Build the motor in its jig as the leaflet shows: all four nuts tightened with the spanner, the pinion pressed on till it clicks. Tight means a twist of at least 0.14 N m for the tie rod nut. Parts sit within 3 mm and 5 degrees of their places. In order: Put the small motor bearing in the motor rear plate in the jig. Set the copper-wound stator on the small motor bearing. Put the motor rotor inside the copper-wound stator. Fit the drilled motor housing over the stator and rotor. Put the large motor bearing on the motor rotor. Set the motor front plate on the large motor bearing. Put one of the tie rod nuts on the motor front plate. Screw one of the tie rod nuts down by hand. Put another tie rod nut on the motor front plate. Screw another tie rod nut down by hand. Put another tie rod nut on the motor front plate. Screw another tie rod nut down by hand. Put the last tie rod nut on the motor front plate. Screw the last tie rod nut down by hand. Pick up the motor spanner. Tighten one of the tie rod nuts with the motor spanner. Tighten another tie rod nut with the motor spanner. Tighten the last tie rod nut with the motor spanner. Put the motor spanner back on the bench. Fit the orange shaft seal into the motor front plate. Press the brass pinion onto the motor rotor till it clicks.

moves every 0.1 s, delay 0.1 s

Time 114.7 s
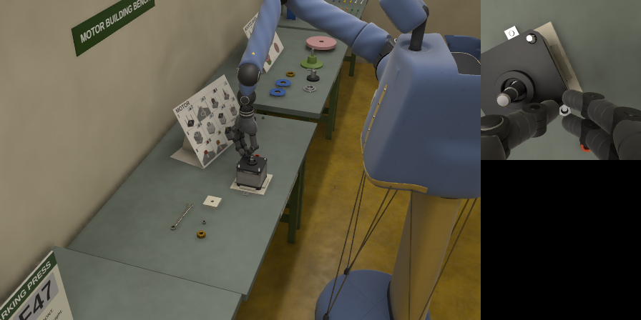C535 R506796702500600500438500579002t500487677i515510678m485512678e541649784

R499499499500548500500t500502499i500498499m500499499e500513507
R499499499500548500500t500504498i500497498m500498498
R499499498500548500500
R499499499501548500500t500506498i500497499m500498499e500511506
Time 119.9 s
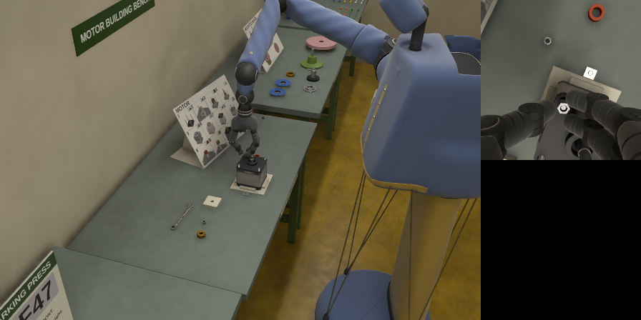C535 R504796702501600501600499506009t500483677i515515678m485515678e541659790

R501499498500450501500e500490495
R502498497500450500500
R502498497500450500500
R502499498500450500500e500491496
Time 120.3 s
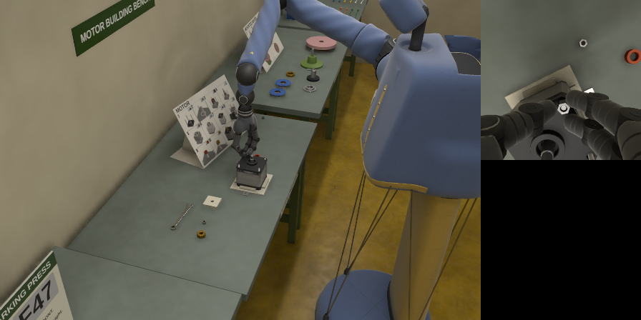C535 R504796702500600501569499573009t500483677i515515678m485515678e541654787

R502499499500450500500
R503498498500450500500
R503499499500451500500e501490495
R502498499500450500500
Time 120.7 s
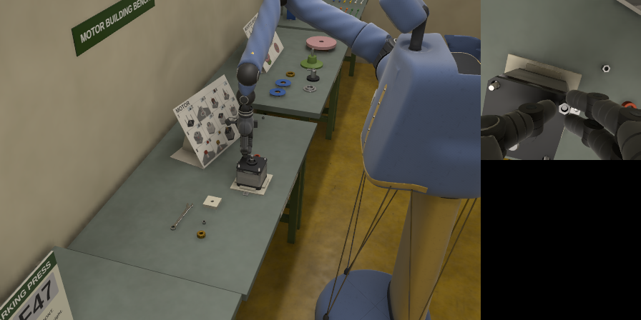C535 R505796701500600500501500600009t500483677i515515678m485515678e541650785

R502499499500450500500
R502500500500450500500e500491495
R502500500500454500500
R502499499500471500500
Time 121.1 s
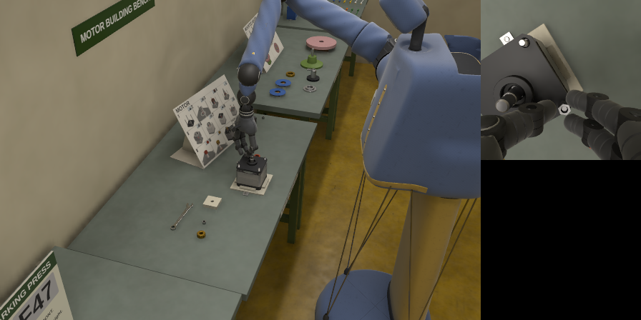C535 R505796702500600500433500575009t500483677i515515678m485515678e541645781

R501500499500489500500
hold
hold
R501499499500503500500t500504500i500496500m500495500e501506505
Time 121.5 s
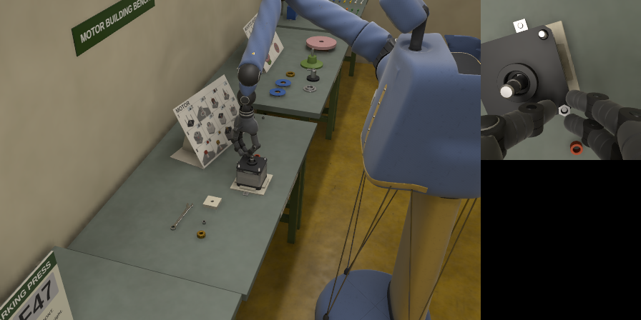C535 R506796702500600500421500562009t500483677i515515678m485515678e541644780

R501499499500507500500t500505500m500494500e501515511
R501499499500522500500t500505500i500495500m500494500e501523516
R500499499500538500500t500505500i500495500m500499499
R499499499500546500500t500500499i500495500
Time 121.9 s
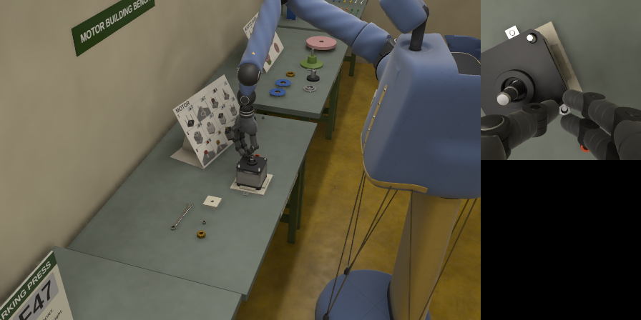C535 R506796702500600500437500578001t500487677i515511678m485510679e541648784

R499499498501547500500t500504498i500499499m500496498
R499499498501548500500t500505498i500499499m500495499e499511505
R499499499500549500500t500506498
R499499500500548501500
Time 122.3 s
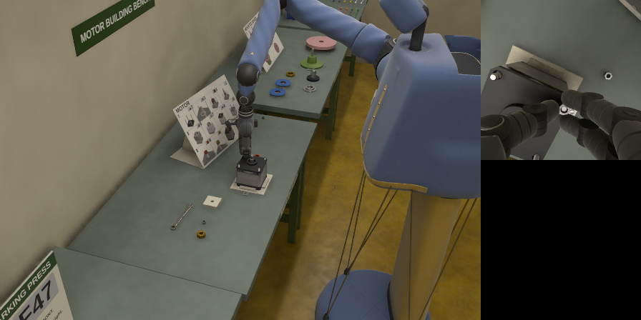C535 R505796701501600500503500600000t500487677i515510678m485509678e541654787

R499499500500548501500e501511506
R500499500500548500500i500499499
R500499500500548500500
R500499501500549500500e501511506
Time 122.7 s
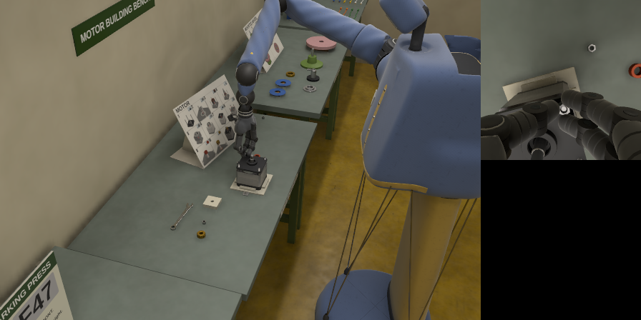C535 R504796702500600500568500573000t500487677i515509678m485508678e541659789

R500499501501549500500
R501498501501548500500
R501499501500548500500e502511506
R501499501500548500500
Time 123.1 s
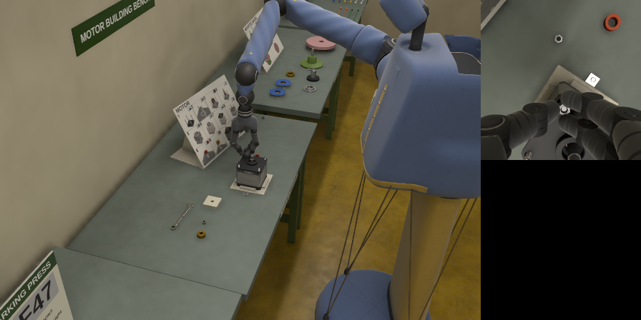C535 R504796702500600500599500510000t500487677i515509677m485508678e541663792

R502499501500547500500e502503504
R502499501500546500500e501501501
R502499501500545500500
R502499500500546500500e502509506
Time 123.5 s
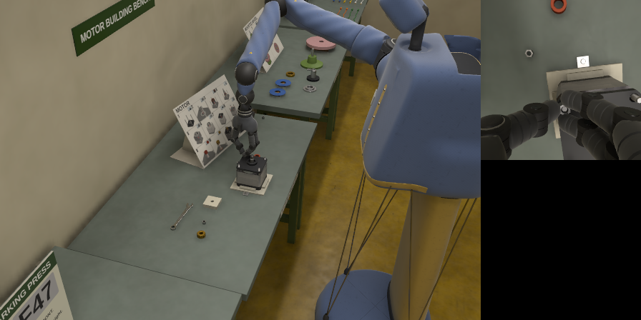C535 R504796703500600500583500444000t500488677i515509677m485508678e542664793

R503499500500548500500
R503499500500548500500
R503499499500548500500e501510504
R503499499500548499500
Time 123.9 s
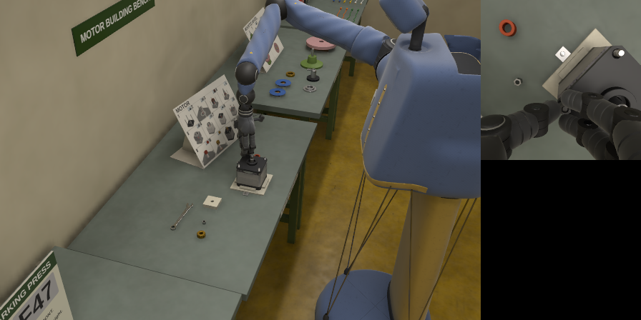C535 R505796704500600500527500404000t500489676i515509677m485509678e543669795

R503499498500549500500e501510504
R503499498500549500500
R502499498500548500500e501508503
R502499498500548500500
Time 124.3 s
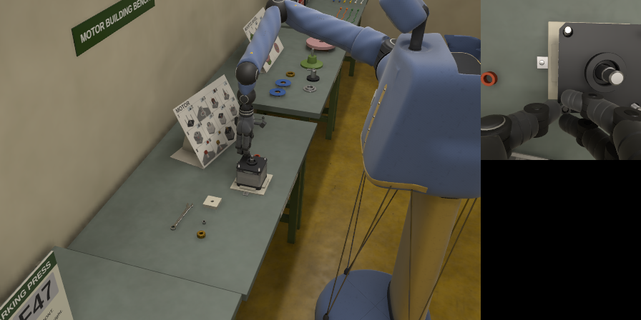C535 R505796704500600500456500410000t500489676i515509677m485509678e543672796

R502498497500548500500
R501499497500549500500e500508502
R501499497500548500500
R501499498500534500500
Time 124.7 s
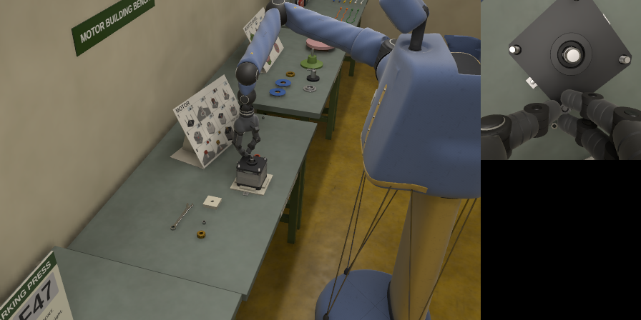C535 R506796703500600500408500461000t500489676i515509677m485507678e543675797

R500499499500515500500
R500499499
hold
Ri500499500
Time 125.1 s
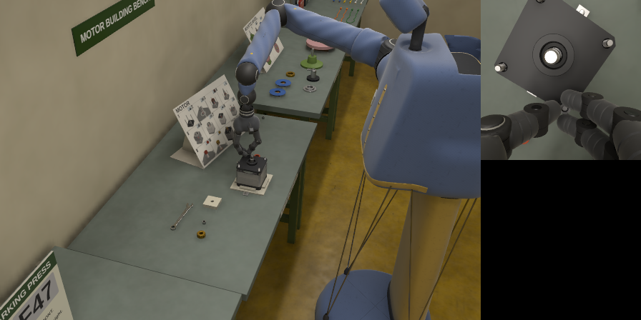C535 R506796703501600500402501482000t500489676i515509677m485507677e543677797

R500498499500497500500t500502499i500501500m500500499e501495500
R500497499500493500500t500498499i500504500m500505500e501489499
R500496499500481501500t500494500i500507501m500509501e501480496
R500497500500469500500t500494500i500507501m500510501e501482497
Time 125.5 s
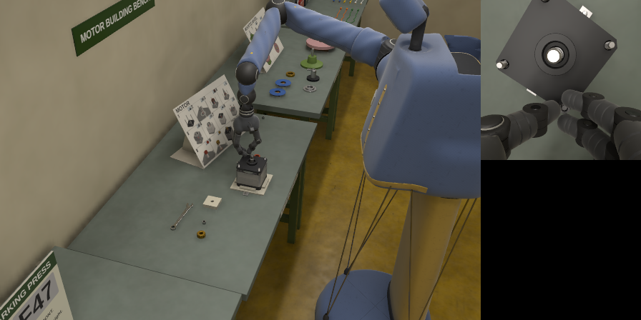C535 R506796703500600500403501475000t500487676i515511677m485509677e543674796

R499498500500462500500t500495501
R499499500500457500500e501495500
R498499500500453500500
R498498499500453500500e499491495
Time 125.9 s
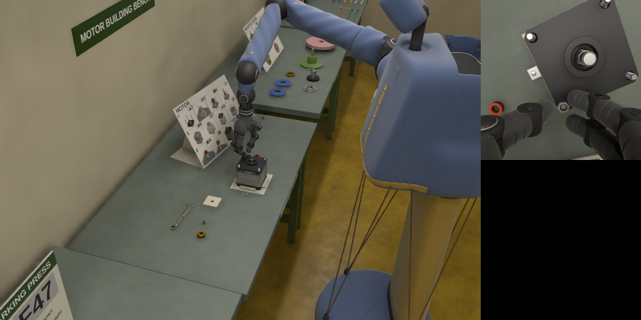C535 R505796703500600500434500425012t500482677i515517678m485517678e543668795

R498499498501452500500
R498498496500452501500
R500498497500454500500
R501499498500455500500
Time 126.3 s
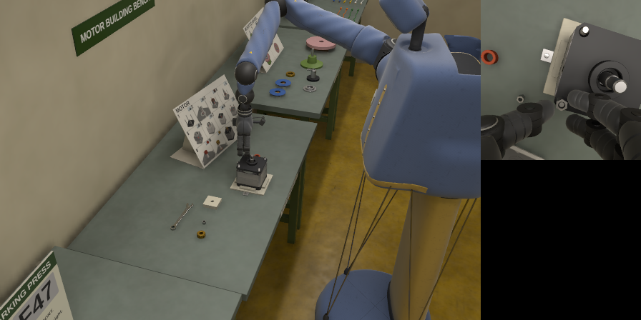C535 R504796703500600500499500400013t500481677i515517678m485517678e542665793

R501499497500454500500
R501499497500452500500
R501498497500451500500
R502499497500450500500e499492495
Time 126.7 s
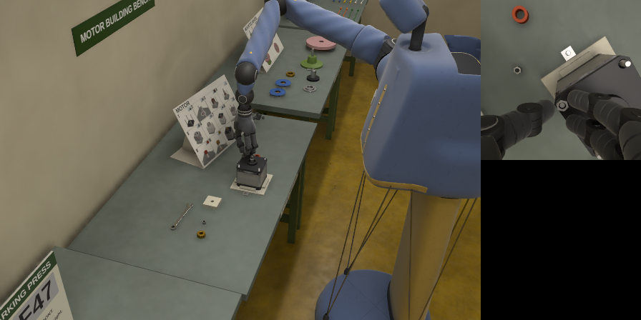C535 R504796702501600500563500423013t500481677i515517678m485517678e542663792

R503499498500450501500
R502498498500450501500
R503498498501450500500e499491495
R503499498501450500500
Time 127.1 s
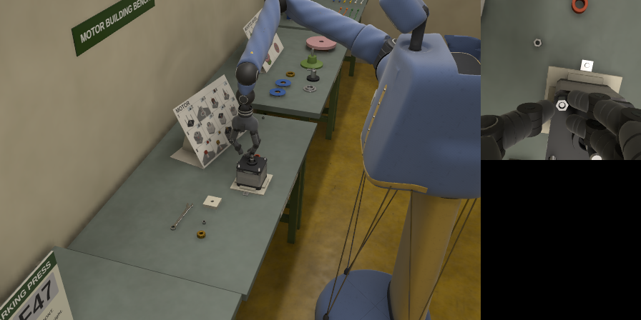C535 R504796702500600500599500486013t500481677i515517678m485517678e542659790

R502499498500451500500e500490496
R503499499500452500500
R503498500500452500500e501490496
R502499500500452500500
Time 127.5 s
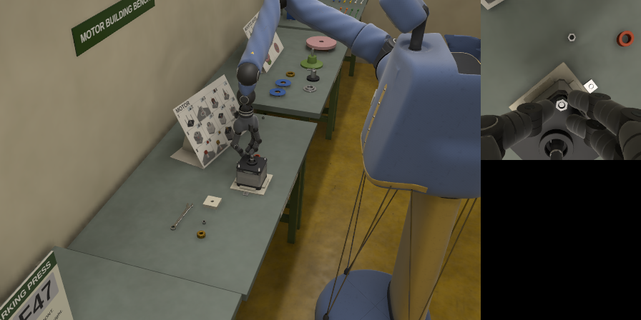C535 R505796701500600501588499548013t500481677i515517678m485517678e541654787

R501498500500452500500
R502499500500452500500e501491497
R502499500500452500500
R502499500500452500500e501491496
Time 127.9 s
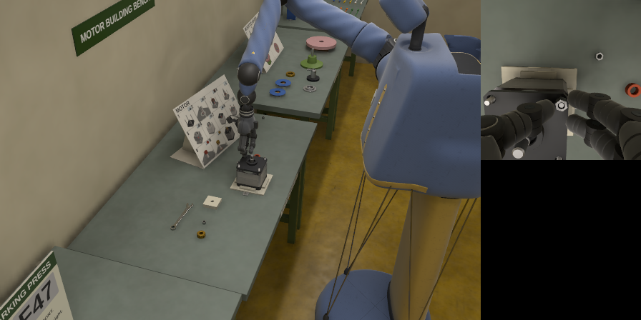C535 R506796702500600501526499596013t500481677i515517678m485517678e541650785

R502500501500454500500
R501500500500470500500
hold
R501499499500498500500
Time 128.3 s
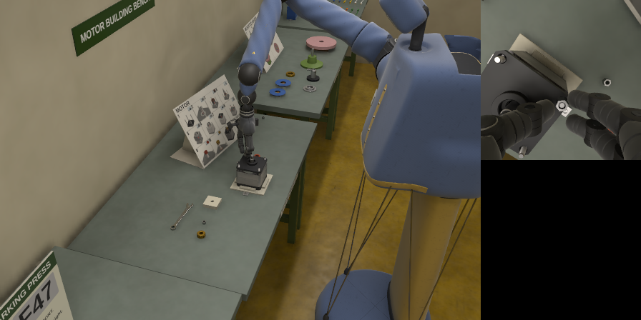C535 R506796703500600500473500596013t500481677i515517678m485517678e541646783

hold
hold
R500499499500503500500t500504500i500497500m500497500
R500499499500507500500t500506500i500495500m500496500e500515509
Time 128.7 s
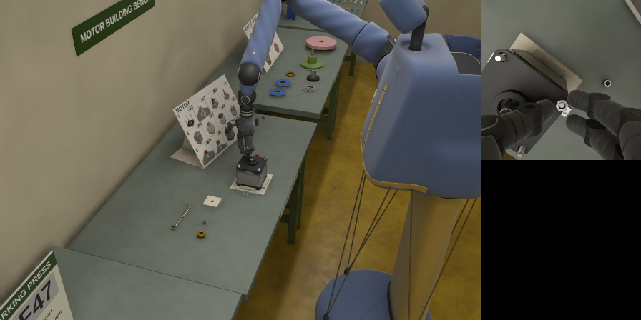C535 R506796703500600500473500596013t500481677i515517678m485517678e541646783

R500499498500521500500i500495500m500496500e501523515
R501499498500536500500t500500499i500495500m500495500
R500499498500544500500t500499499i500499500m500495500
R500499498501547500500m500495500
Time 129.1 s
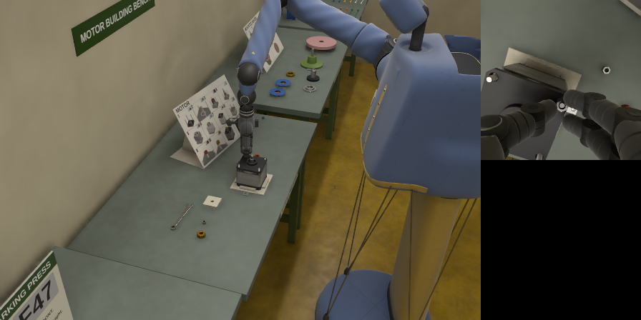C535 R506796702501600500511500599005t500484677i515512678m485512678e542652787

R500499497501549500500t500501500i500499500m500501500e498512503
R500499497500549501500t500504499i500497499m500499499
R500499498500549501500t500507497i500494498m500497498e500511505
R500500498500548500500t500508497i500493497m500495498
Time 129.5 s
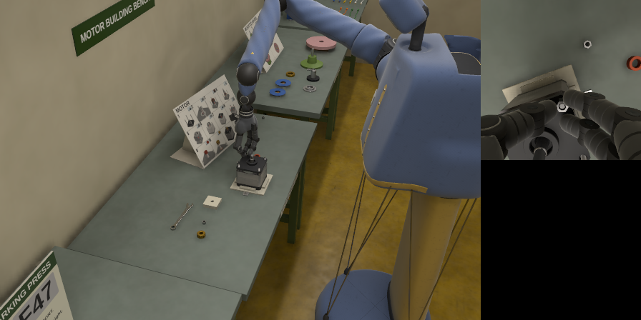C535 R505796702500600500574500567003t500485677i515511678m485509677e541657789

R499499498500548500500
R500499499500548500500e501512506
R500499499500549500500t500503499i500497499m500501500
R500499498500548500500e500511504
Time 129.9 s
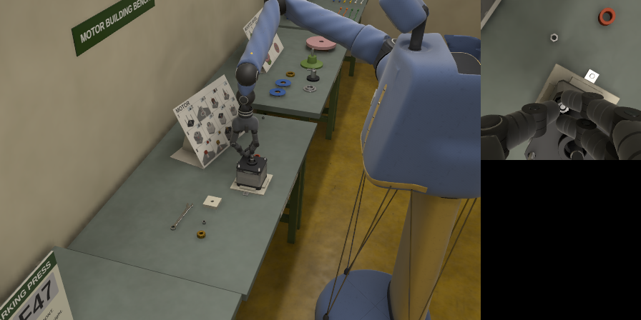C535 R504796702500600500600500502000t500487675i515509677m485505676e541662791

R500499499500547500500m500502501
R500499499500546500500e501503503
R500500499500546500500e500500500
R500499499500547500500
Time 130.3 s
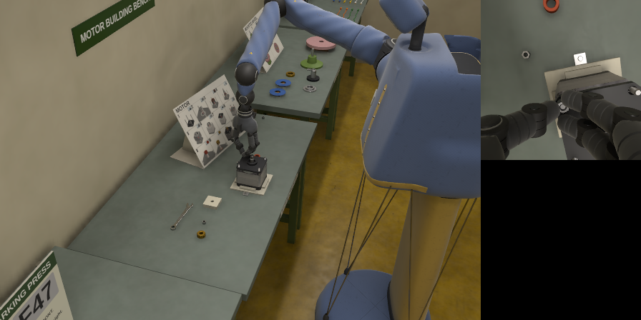C535 R504796702500600501578500438000t500487676i515510677m485507677e542664792

R500499499500548500500e502510507
R500500500500548500500
R500499499500548500500e502512507
R500499499500548500500e502510506
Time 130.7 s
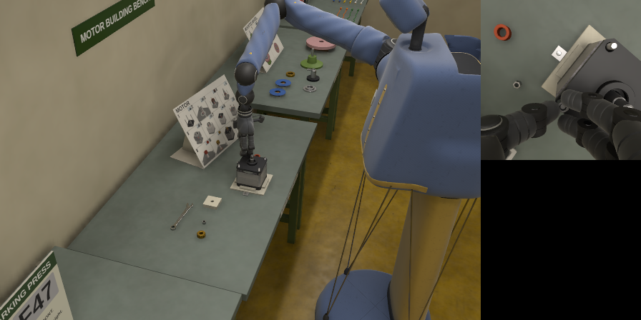C535 R504796703500600501518501402000t500487676i515509677m485507677e542667793

R500499500500549500500
R500499500500549501500e503510507
R500500500500548501500
R500499500500548501500e503511507
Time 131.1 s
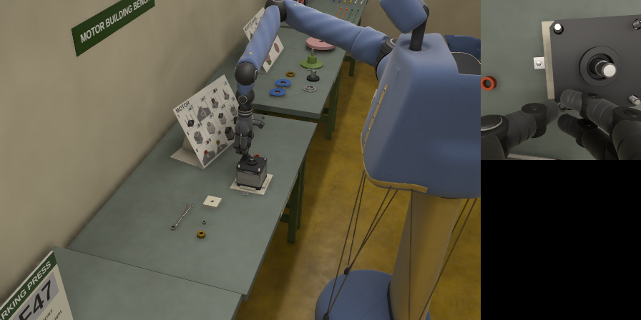C535 R504796703501600501457501410000t500487676i515509677m485507677e542671795

R501499500500549500500e503509506
R501500500500549500500
R501500500500543500500e502507504
R500499500500525501500
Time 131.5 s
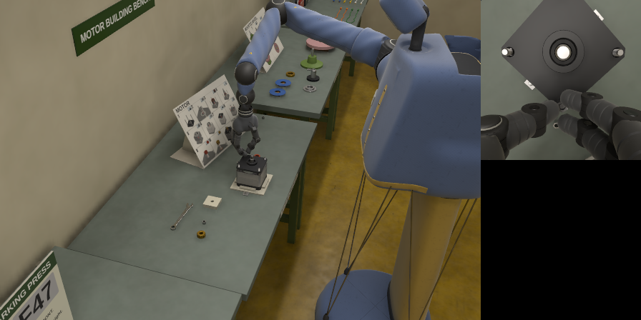C535 R505796703501600500408501461000t500487676i515509677m485507677e543674797

hold
hold
hold
hold
hold
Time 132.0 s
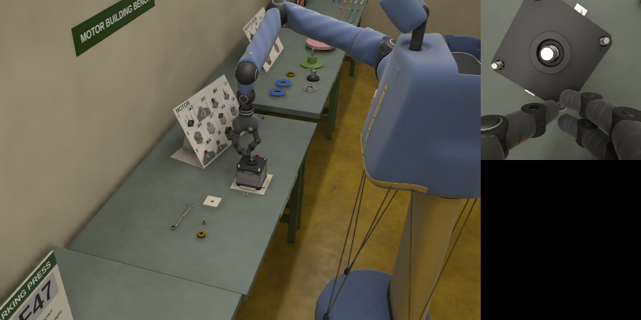C535 R505796703500600500402500482000t500486676i515508677m485507677e543675797

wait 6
Rt500503499i500499500e501498501
R500497500t500501499i500502500m500503500e501490499
R500487501501496500500t500497500i500506501m500507501e502478497
R500478501500491500500t500496501i500508501m500509501e505474498
R500480500500480500500
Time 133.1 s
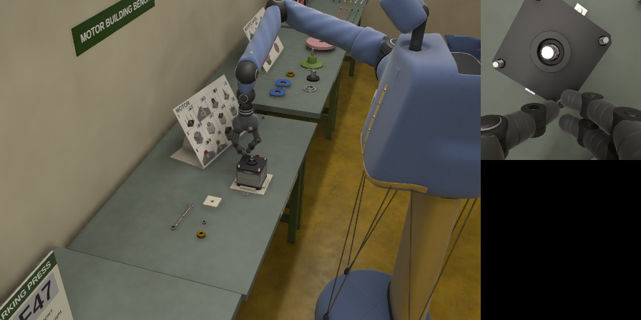C535 R505795703500600500402500481000t500487676i515509677m485509677e543670796

R500489502500470500500
R500495503500461500500t500499500
R499497503501455500500e502492500
R499497503501452500500
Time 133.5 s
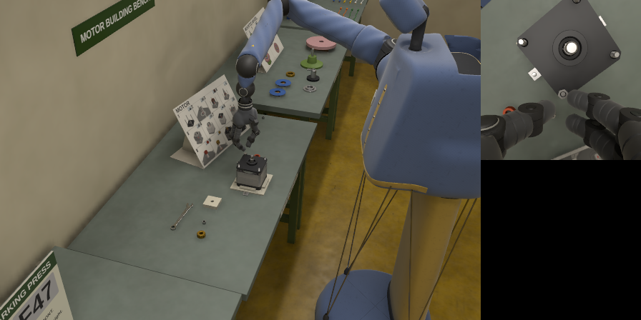C535 R504789705500600500418500443011t500482677i515516678m485517678e545664797

R498497503500452500500e503491500
R499497504500452500500
R499497504500452500500e503492500
R499498503501453500500e502492499
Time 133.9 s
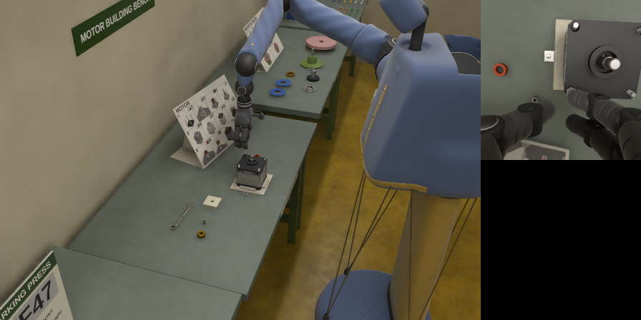C535 R503788707500600500476500403012t500482677i515516678m485517678e546660796

R499497503501455500500e502500503
R499497503500454500500
R499498504500453500500
R499498504500452500500e503493500
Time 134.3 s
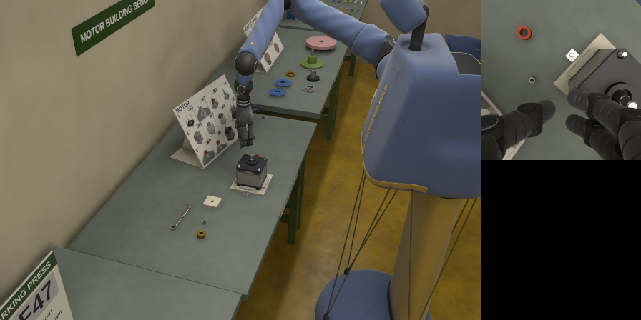C535 R503788709500600500535500406012t500482677i515516678m485517678e547658797

R499497503500452500500e503491499
R499497503500452501500
R499497503501452501500e503492501
R499498504501452500500
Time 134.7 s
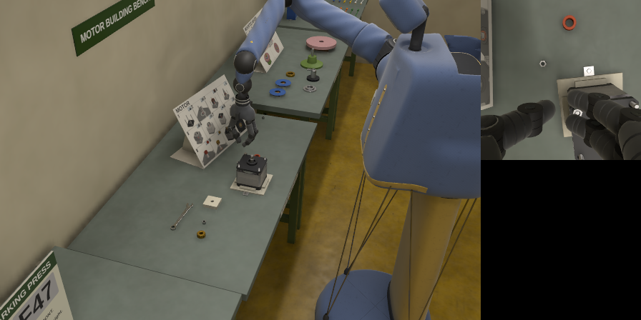C535 R502787711500600500592500460012t500482677i515516678m485517678e549654796

R499498504500452500500e502491497
R498504506500454500500
R497512508500457500500
R496526511500460500500
